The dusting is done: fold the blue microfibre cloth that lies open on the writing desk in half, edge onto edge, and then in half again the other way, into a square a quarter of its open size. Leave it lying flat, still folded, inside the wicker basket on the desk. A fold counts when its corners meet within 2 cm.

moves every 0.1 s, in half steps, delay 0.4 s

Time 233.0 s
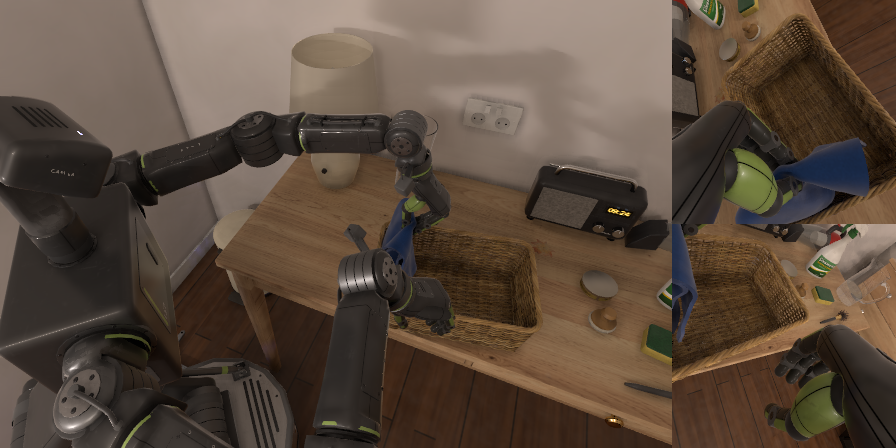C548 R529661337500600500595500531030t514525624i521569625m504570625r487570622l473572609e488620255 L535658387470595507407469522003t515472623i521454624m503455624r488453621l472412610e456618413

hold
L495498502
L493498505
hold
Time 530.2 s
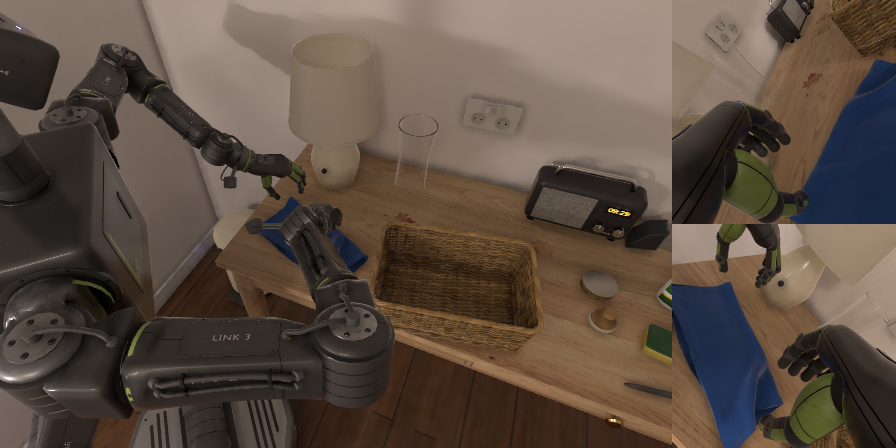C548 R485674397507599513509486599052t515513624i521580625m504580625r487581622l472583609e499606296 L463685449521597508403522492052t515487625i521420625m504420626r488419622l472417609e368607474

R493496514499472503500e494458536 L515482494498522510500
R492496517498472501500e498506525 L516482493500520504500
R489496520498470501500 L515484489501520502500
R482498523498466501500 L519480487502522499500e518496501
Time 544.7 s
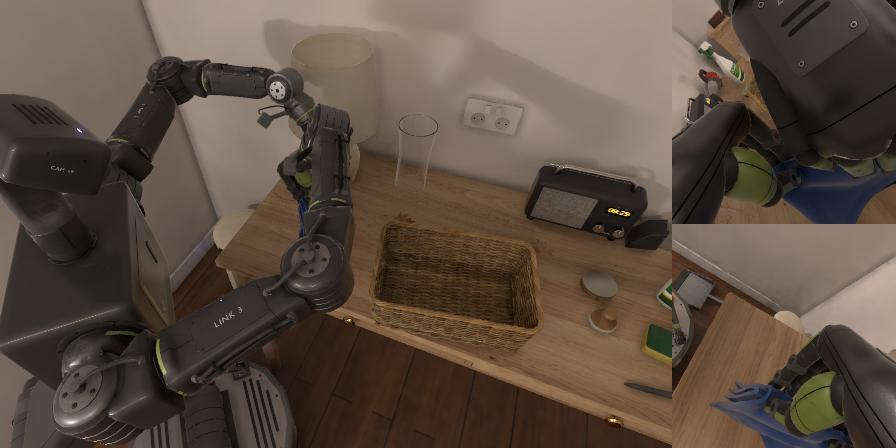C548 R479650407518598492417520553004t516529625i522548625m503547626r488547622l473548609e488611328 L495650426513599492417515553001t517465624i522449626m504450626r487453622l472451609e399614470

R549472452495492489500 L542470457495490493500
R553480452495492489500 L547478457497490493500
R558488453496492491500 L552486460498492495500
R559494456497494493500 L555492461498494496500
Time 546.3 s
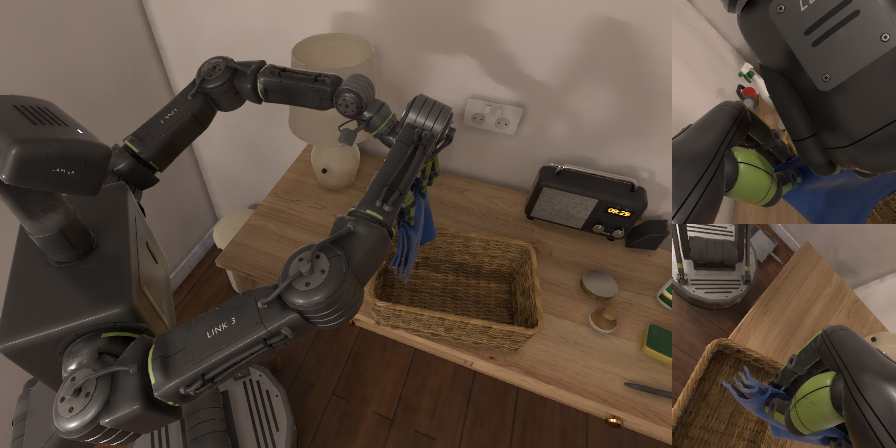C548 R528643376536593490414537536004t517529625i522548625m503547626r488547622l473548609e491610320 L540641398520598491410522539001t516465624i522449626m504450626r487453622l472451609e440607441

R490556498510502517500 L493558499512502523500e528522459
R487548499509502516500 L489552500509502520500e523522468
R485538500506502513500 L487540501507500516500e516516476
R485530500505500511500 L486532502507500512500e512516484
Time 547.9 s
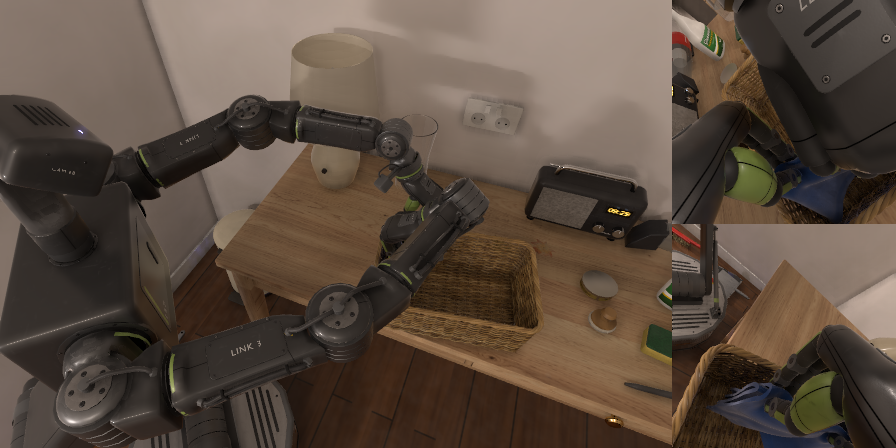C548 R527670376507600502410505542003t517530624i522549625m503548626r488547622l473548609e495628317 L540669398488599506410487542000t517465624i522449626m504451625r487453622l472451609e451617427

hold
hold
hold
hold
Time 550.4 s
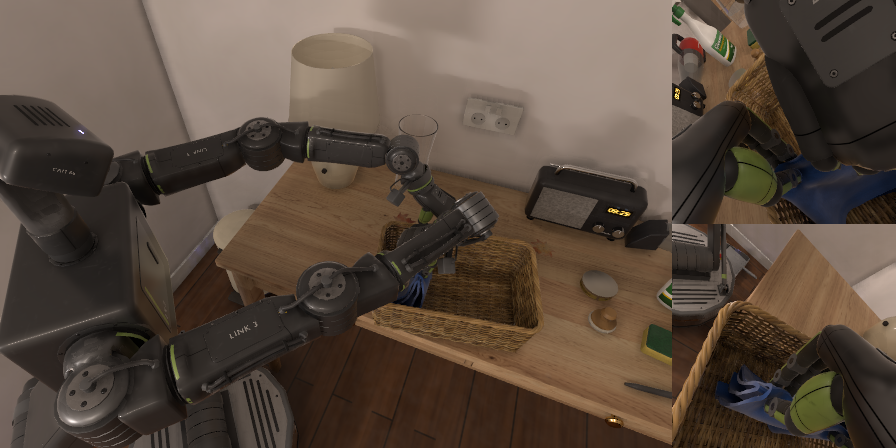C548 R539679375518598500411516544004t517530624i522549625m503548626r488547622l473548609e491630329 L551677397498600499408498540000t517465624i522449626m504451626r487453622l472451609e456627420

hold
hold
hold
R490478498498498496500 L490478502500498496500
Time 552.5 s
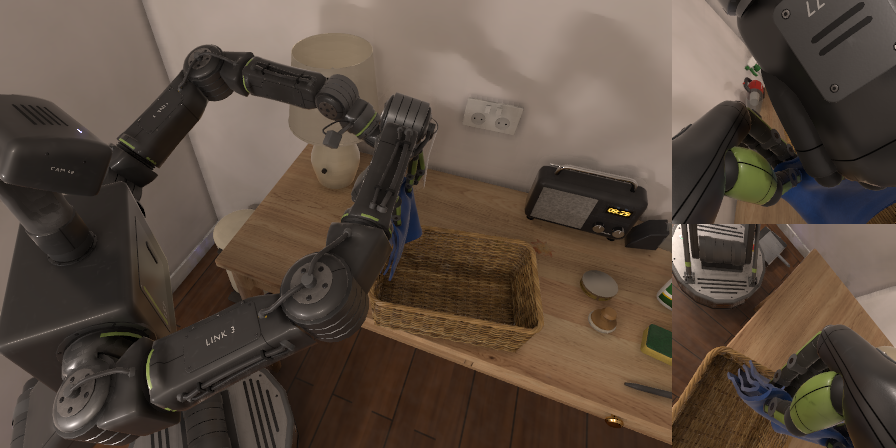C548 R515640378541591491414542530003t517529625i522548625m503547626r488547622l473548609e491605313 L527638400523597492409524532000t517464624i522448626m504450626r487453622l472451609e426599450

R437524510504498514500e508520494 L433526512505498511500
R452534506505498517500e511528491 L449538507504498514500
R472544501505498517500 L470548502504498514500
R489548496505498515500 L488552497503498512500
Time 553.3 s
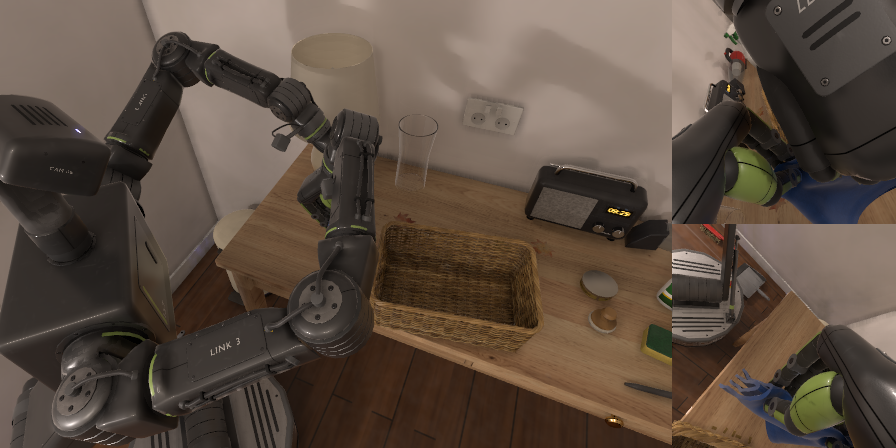C548 R491650383524597497408524530003t517530625i522549625m503547626r488547622l473548609e494612309 L502649406509600497405509530000t516464624i522449626m504451626r487453622l472451609e412598459

R499508498501500502500 L499508498
hold
hold
hold
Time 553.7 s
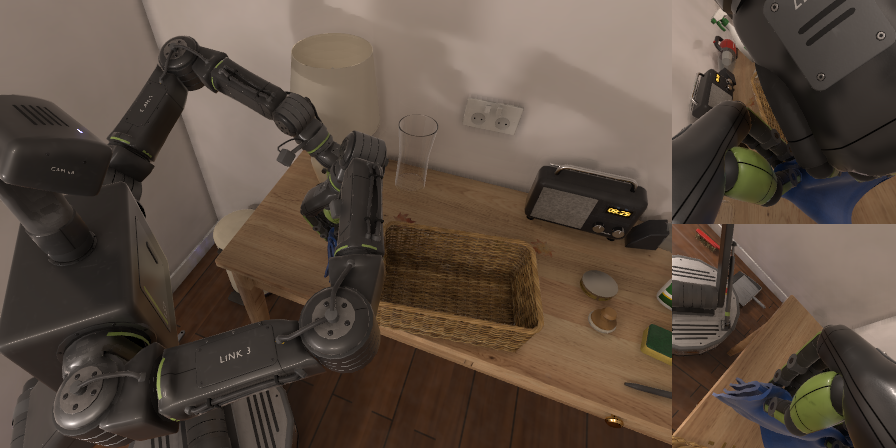C548 R491657383520598499406520529003t517530625i522549625m503547626r488547622l473548609e496617308 L502656406506600498405506530000t516464624i522449626m504451626r487453622l472451609e414600459

hold
hold
hold
hold
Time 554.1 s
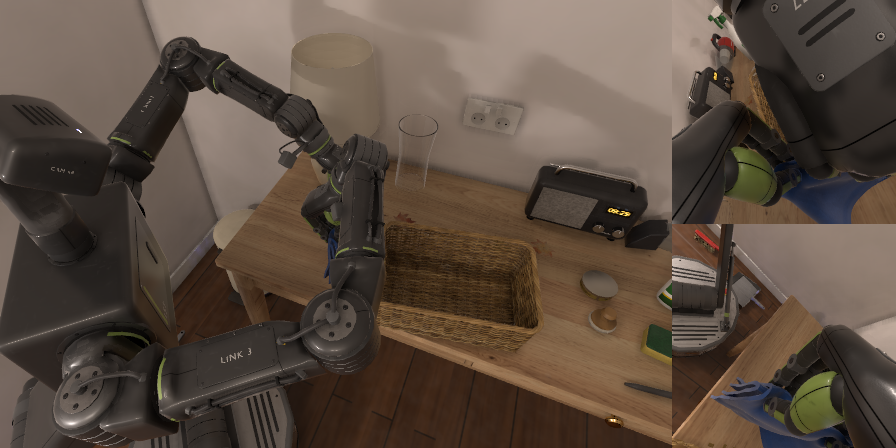C548 R491657383519598499406519529003t517530625i522549625m503547626r488547622l473548609e496617308 L502656406505600498405506530000t516464624i522449626m504451626r487453622l472451609e414600459

R498498496
hold
hold
hold
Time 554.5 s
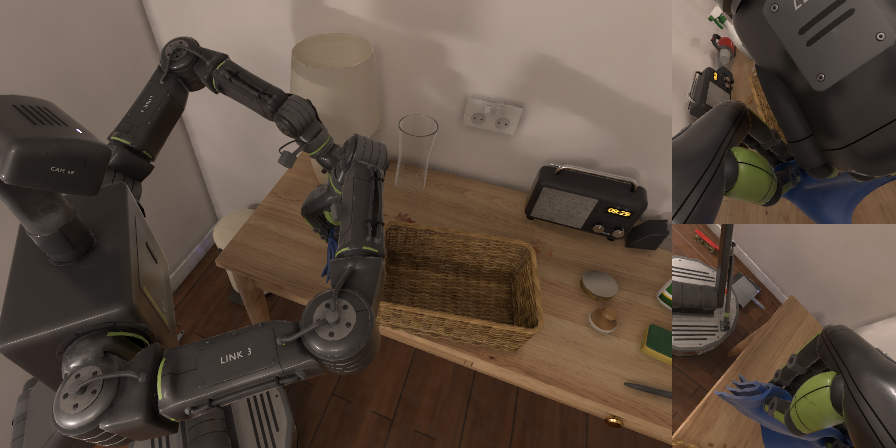C548 R491657383520598499406519529003t517530624i522549625m503547626r488547622l473548609e496617308 L502656406505600498405506530000t516464624i522449626m504451626r487453622l472451609e414600459

hold
hold
hold
hold
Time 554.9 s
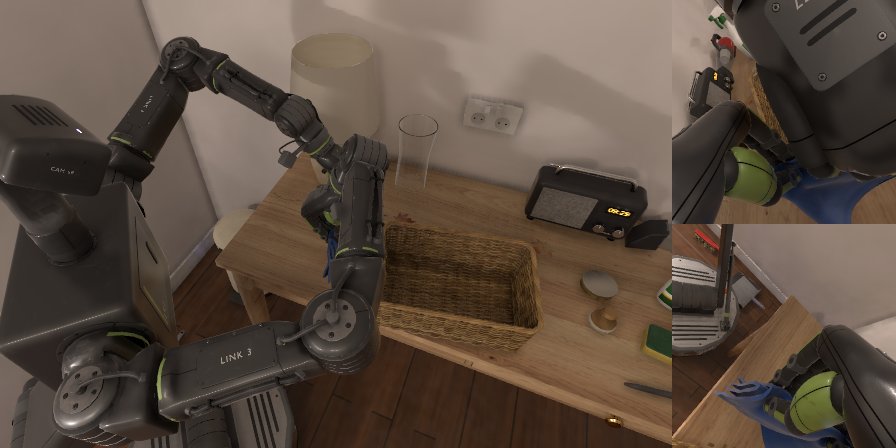C548 R491657383520598499406519529003t517530624i522549625m503547626r488547622l473548609e496617308 L502656406505600498405506530000t516464624i522449626m504451626r487453622l472451609e414600459

hold
hold
hold
hold
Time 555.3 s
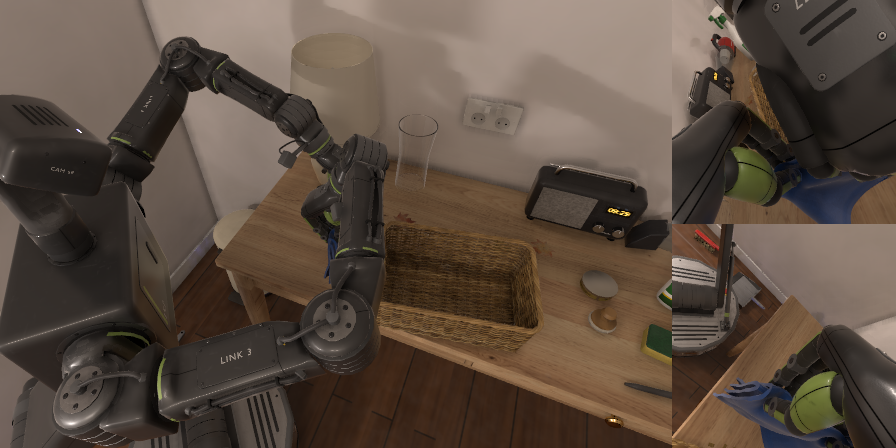C548 R491657383520598499406519529003t517530625i522549625m503547626r488547622l473548609e496617308 L502656406505600498405506530000t516464624i522449626m504451626r487453622l472451609e414600459

hold
hold
hold
hold
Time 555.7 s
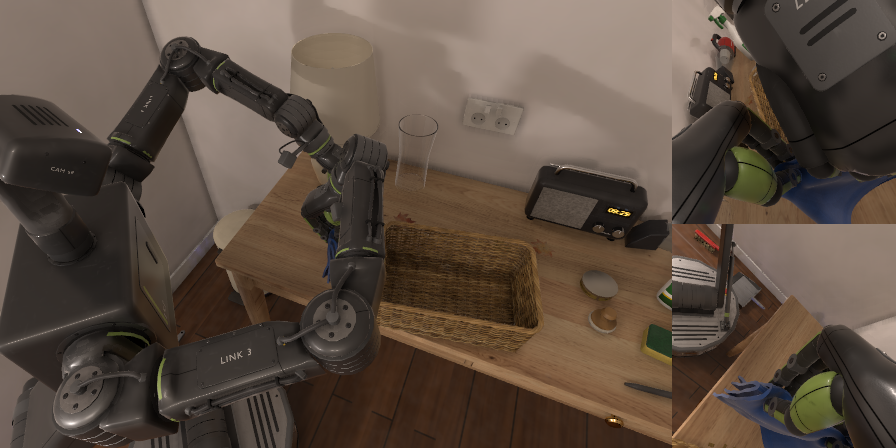C548 R491657383520598499406519529003t517530625i522549625m503547626r488547622l473548609e496617308 L502656406505600498405506530000t516464624i522449626m504451626r487453622l472451609e414600459

hold
hold
hold
hold
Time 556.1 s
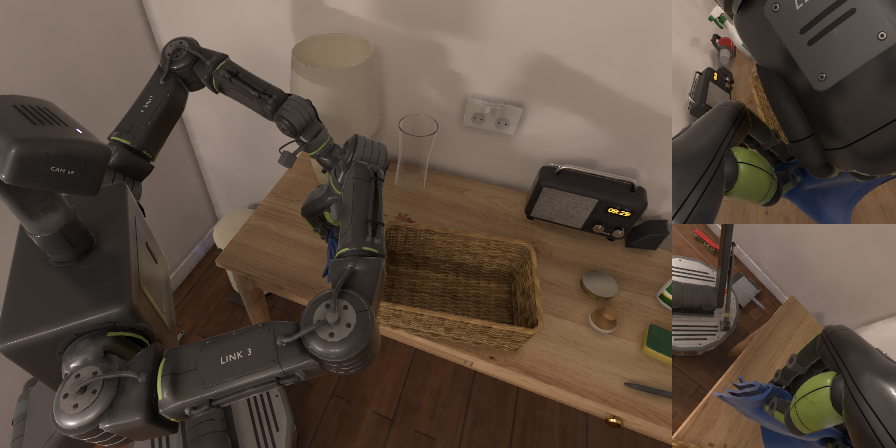C548 R491657383520598499406519529003t517530625i522549625m503547626r488547622l473548609e496617308 L502656406505600498405506530000t516464624i522449626m504451626r487453622l472451609e414600459

hold
hold
hold
hold
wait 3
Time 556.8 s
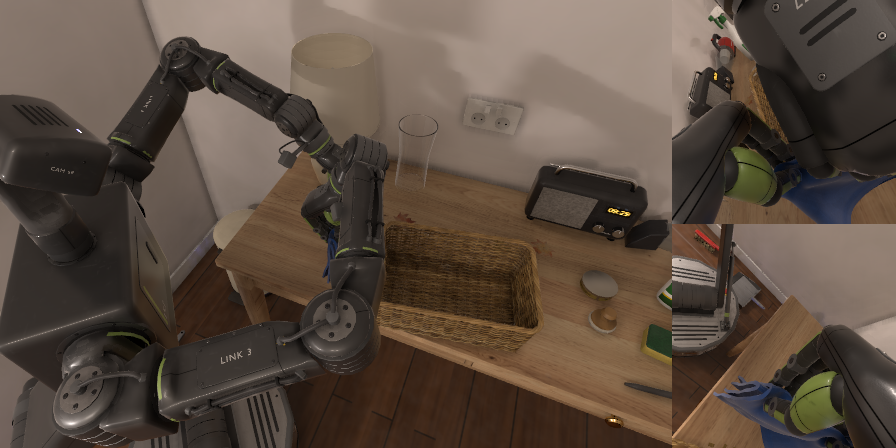C548 R491657383520598499406519529003t517530625i522549625m503547626r488547622l473548609e496617308 L502656406505600498405506530000t516464624i522449626m504451626r487453622l472451609e414600459

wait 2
R503510497503500503500 L501512497501500502500e507498495
R507524495502500505500e504516494 L505526496502500504500
R515536494502500510500e505526491 L515536494502500505500
R525540491505500511500e507532490 L523542492503498507500
R536536487505500511500 L533538490503500507500
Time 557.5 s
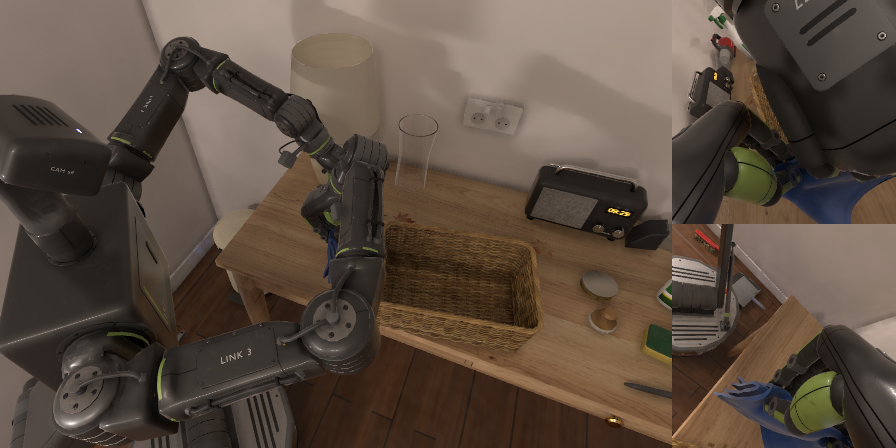C548 R491658383519598500406518529003t517530624i522549625m503547626r488547622l473548609e496618308 L502657406505600498405505530000t516464624i522449626m504451626r487453622l472451609e415600459

R544526485502500510500 L542526486502500505500
R547516483501500508500 L547514483502500504500
R547510483502500505500 L548510485502500504500
R548508485502502504500 L548508485502502504500
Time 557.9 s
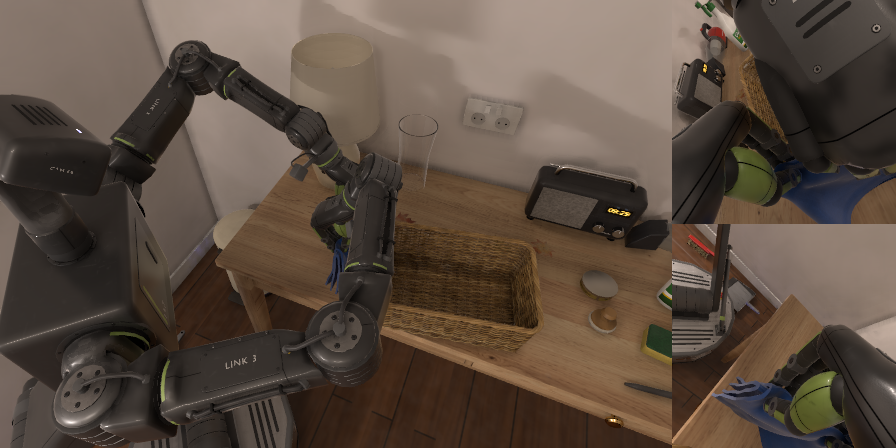C548 R496666382511599502405510530003t517530624i522549625m503547626r488547622l473548609e498624306 L507666405500600500405500530000t517464624i522449626m504451626r487453622l472451609e422602456

R550506485500504500500 L551506486501504502500
R550506485499504498500 L551506486501504502500
R548508485501504497500 L548508485
R546514486500504496500 L546514486502502499500e538522463
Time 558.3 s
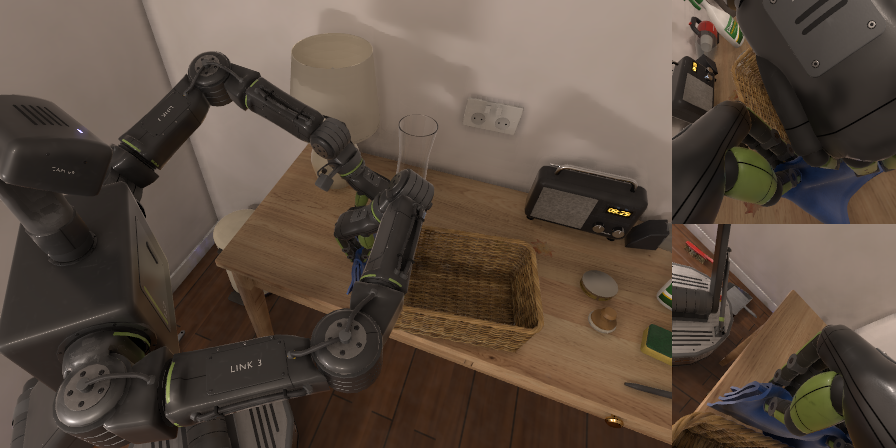C548 R508670378506600503405504531003t517530624i522549625m503547626r488547622l473548609e498628307 L519669401496600501405496531000t517464624i522449626m504451626r487453622l472451609e432606449

R544520485499504494500 L547518488e536524462
R542526486499502494500 L543524490e536528462
R540530487499502494500 L539528489
R535532489499502494500 L535530491499500498500
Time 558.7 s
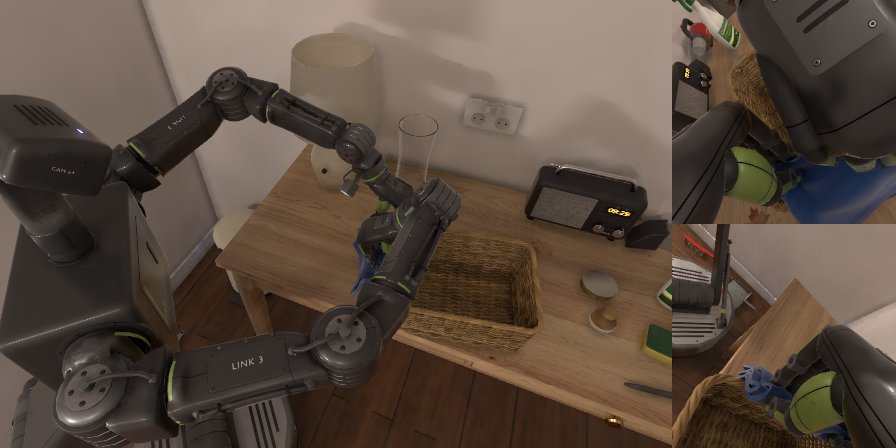C548 R518672376507600504406506533003t517530624i522549625m503548626r488547622l473548609e497629309 L529672399495600502406495533000t517464624i522449626m504451626r487453622l472451609e441611442

R528532490499502492500 L531532491
R521530493498502495500 L524530494500500496500
R516524493498502495500 L517524495
R508518494 L510518498
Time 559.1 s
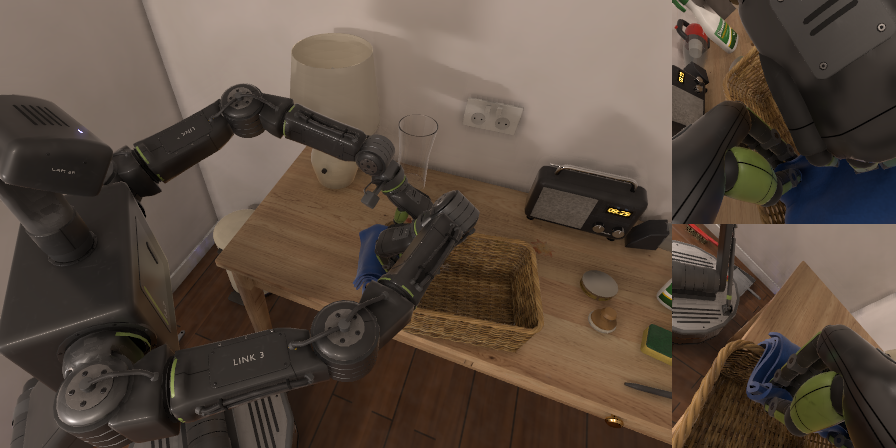C548 R528680373512599503407510535003t517530624i522549625m503548626r488547622l473548609e497631313 L539679396495600501406495533000t517464624i522449626m504451626r487453622l472451609e448617435

R505512496 L505510498
L502504499
L498500501
R497498499
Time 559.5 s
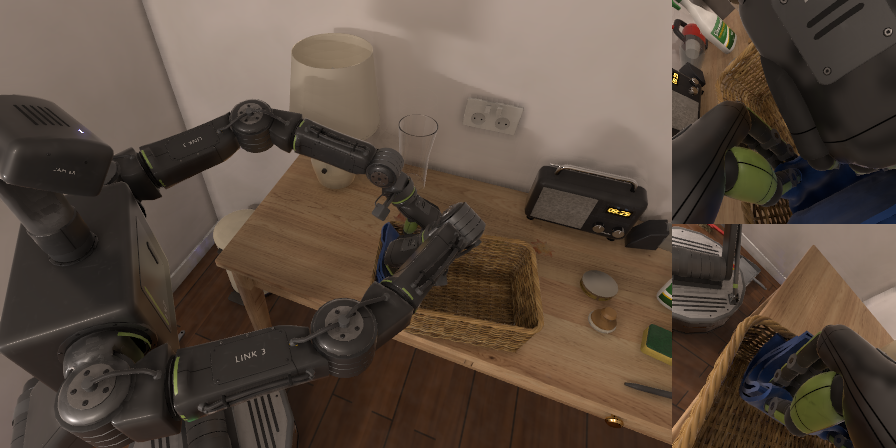C548 R532685372515599502408513536003t517530624i522549625m503548626r488547622l473548609e496634315 L543684395497600501406496533000t517464624i522449626m504451626r487453622l472451609e451623431

hold
hold
hold
R504500494498500496500 L505500496499498498500
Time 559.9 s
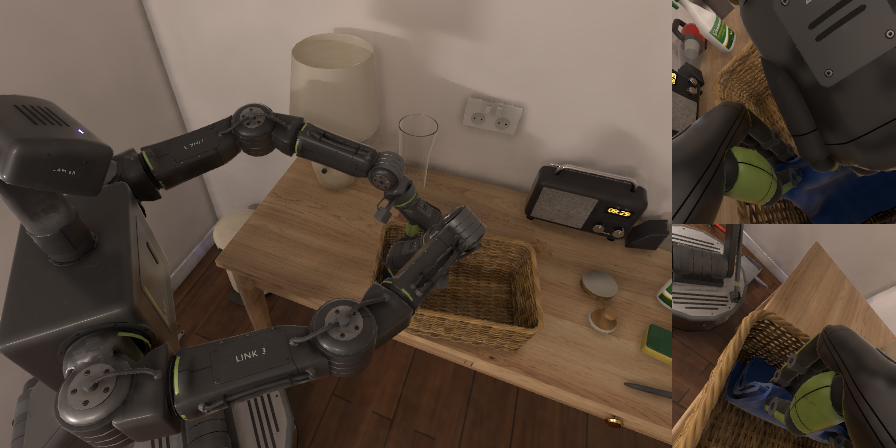C548 R532685372515599502408513536003t517530624i522549625m503548626r488547622l473548609e496634315 L543685395497600501406497533000t517464624i522449626m504451626r487453622l472451609e451623431

R512504488497498493500 L512504493498496496500
R520508485493496490500 L519508487498496496500
R525512482493496488500 L522510486499496494500
R527514482492496486500 L524514485498494490500
R526516480493496484500 L521514484497494488500
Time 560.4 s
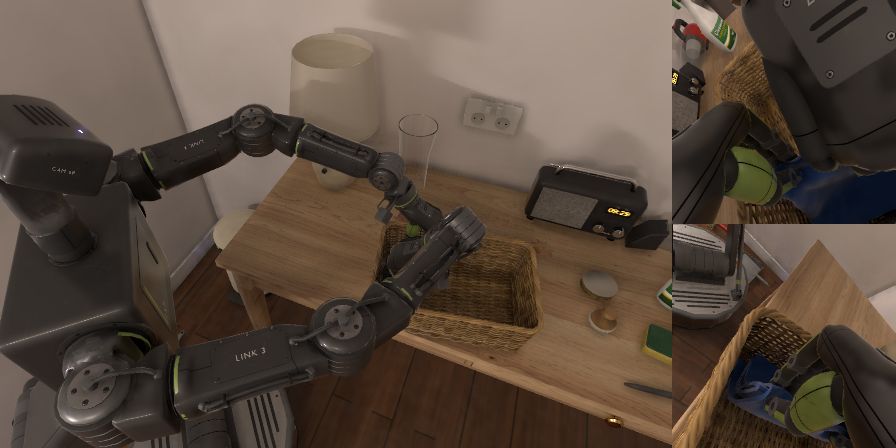C548 R534686371517599501408516535003t517530624i522549625m503548626r488547622l473548609e496634316 L544685394498600500405498532000t517464624i522449626m504451626r487453622l472451609e452624429

R522516481493496484500 L519512487496494486500
R519514483494496485500 L514512487498494486500
R513510490495498489500 L509510491498494490500
R509506491497500493500 L507504495499496494500
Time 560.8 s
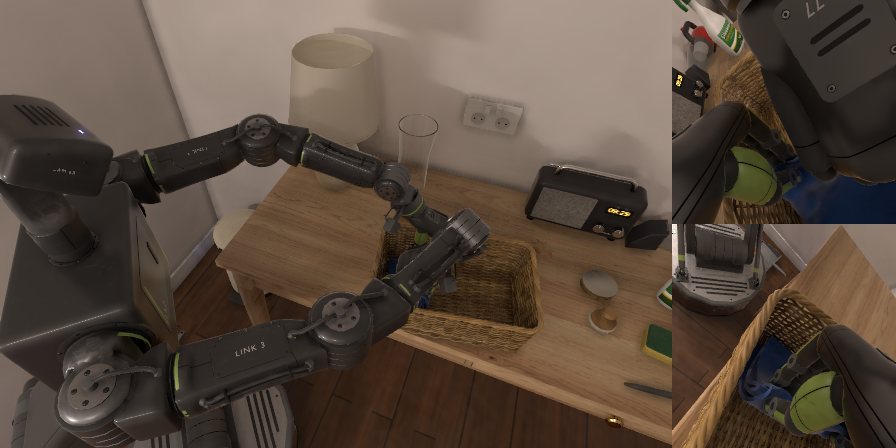C548 R541690368527596496409527531003t517530625i522549625m503547626r488547622l473548609e495634318 L550688391504600498404504528000t517464624i522449626m504451626r487453622l472451609e454628425

R502502495498500496500e498494505 L502500499e504508494
L497498499499500498500e504498494
R497496497499500498500 Le503500497
hold
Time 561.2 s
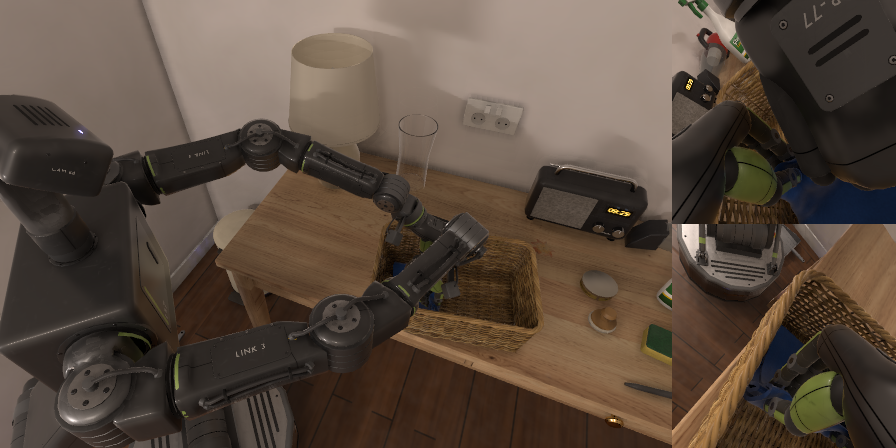C548 R545692365534594493411535528003t517530625i522549625m503547626r488547622l473548609e496635317 L553691389511599497404512524000t516464624i522448626m504451626r487453622l472451609e455629424

hold
hold
R504498498500500496500 L505498502500502496500
R513498499499498494500 L517498504499502492500
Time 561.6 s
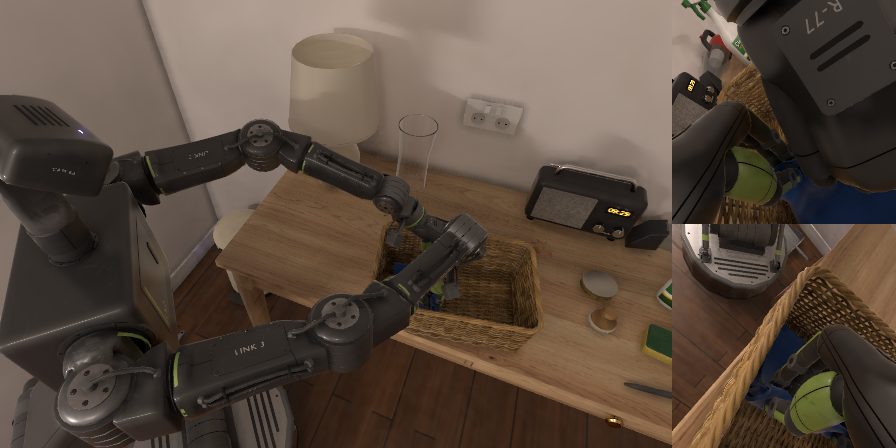C548 R545692365535593493411536528003t517530625i522549625m503547626r488547622l473548609e496634317 L554691388512599497404513524000t516464624i522448626m504451626r487453622l472451609e455629423

R522500499500496489500 L527498501497504488500
R527504501501494487500 L532500503497506484500
R530508500501494482500 L535504504496504482500
R529512500500494480500 L533510505496502482500
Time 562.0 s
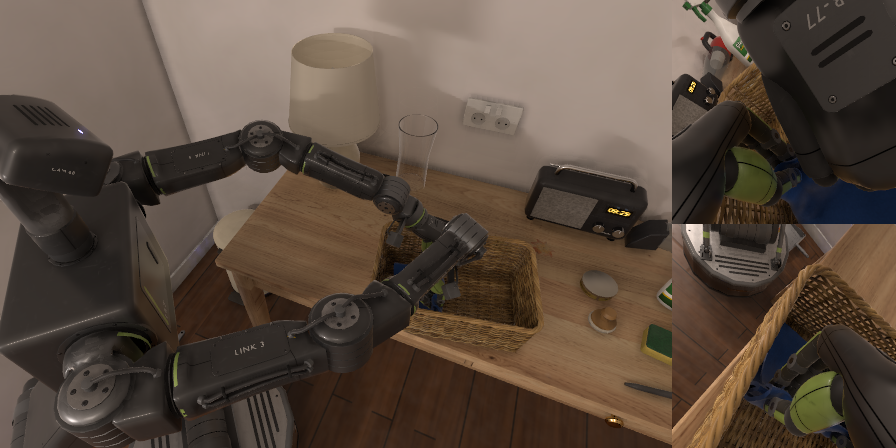C548 R547692365537593493411538527003t517530625i522549625m503547626r488547622l473548609e495634318 L556691388515599496404515525000t517464624i522448626m504451626r487453622l472451609e455630423

R528516499499492478500 L529516502498502481500
R525522498500492480500 L527520501500502480500
R521524497502494484500 L520524500503500481500
R514524498501496488500 L513524501504498483500
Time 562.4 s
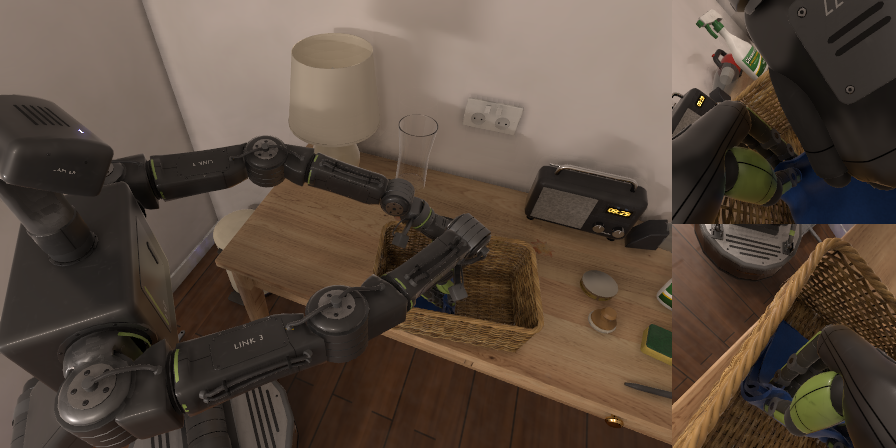C548 R555695366549587496416549523003t517530625i522548625m503547626r488547622l473548609e494635321 L565693389527596492408528528000t517464624i522448626m504451626r487453622l472451609e457639418

R507520497500498491500 L507518501502500486500
R503514497501498493500 L503512501502500490500
L498504501
hold
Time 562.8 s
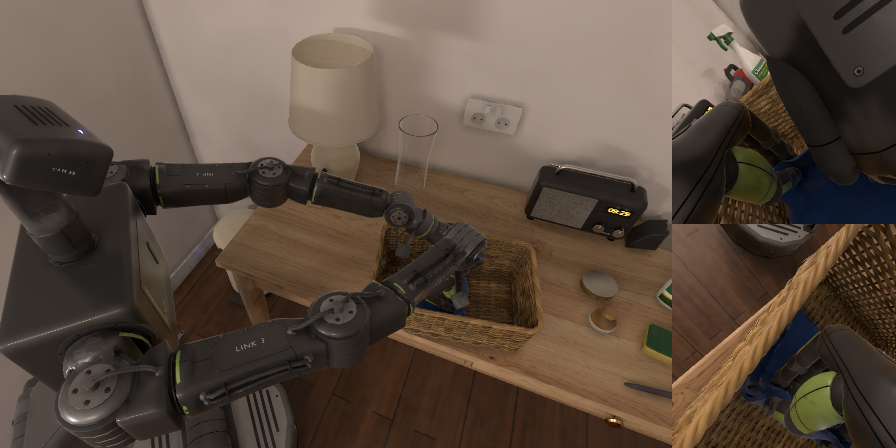C548 R560700366557582498420557520003t517529625i522548625m503547626r488547622l473548609e495638320 L570697389538592493412538528000t517463624i522448626m504451626r487453622l472451609e457647412

hold
Rt501529489l500501500 Lt502473488i497520491
Rt500521493i498493497m501500498r499506501l499506501 Lt501482492i498511495m500501497r499494500l499495501
Rt498506497i499510500m500515501r499514501l498515501 Lt499500498i499492500m500488499r499484501l498486501
